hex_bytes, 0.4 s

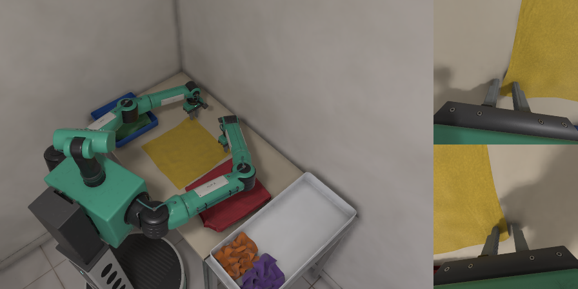R 60 1530 1163, -2 100 -1, 77 2 64, 26. L -134 1526 1392, -1 100 -2, -77 -2 -64, 26. Base. Camera 1543, 0 79 61, 100 0 0

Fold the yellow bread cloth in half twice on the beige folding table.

8017FF80E800800800C2980180381E800800800C3F800800800
